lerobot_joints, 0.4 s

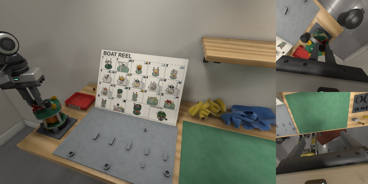R joints 131 64 -98 100 -66 116 -140, 370 -330 362, 0 0 -100, 0 -100 0, 110. L joints 118 78 -117 91 96 -90 -146, 410 472 167, 0 0 -100, -38 92 0, 19. Torso joints 417. Base. Head 13 36. Camera 125 20 480, 79 18 -58, 23 -97 0
{"right_j1.pos": 131.3, "right_j2.pos": 64.3, "right_j3.pos": -97.6, "right_j4.pos": 100.2, "right_j5.pos": -65.9, "right_j6.pos": 115.5, "right_j7.pos": -139.8, "right_grip.pos": 100, "left_j1.pos": 117.6, "left_j2.pos": 78.3, "left_j3.pos": -116.8, "left_j4.pos": 91.0, "left_j5.pos": 95.6, "left_j6.pos": -90.0, "left_j7.pos": -146.0, "left_grip.pos": 17, "t1.pos": 416.9, "forward.pos": 0.0, "left.pos": 0.0, "turn_left.pos": 0.0, "pan.pos": 13.1, "tilt.pos": 35.6}

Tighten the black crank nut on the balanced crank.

{"right_j1.pos": 131.3, "right_j2.pos": 64.3, "right_j3.pos": -97.7, "right_j4.pos": 100.2, "right_j5.pos": -65.9, "right_j6.pos": 115.5, "right_j7.pos": -139.8, "right_grip.pos": 100, "left_j1.pos": 117.5, "left_j2.pos": 78.4, "left_j3.pos": -116.7, "left_j4.pos": 91.0, "left_j5.pos": 95.5, "left_j6.pos": -90.1, "left_j7.pos": -146.2, "left_grip.pos": 31, "t1.pos": 417.0, "forward.pos": -0.1, "left.pos": 0.0, "turn_left.pos": 0.0, "pan.pos": 13.1, "tilt.pos": 35.6}
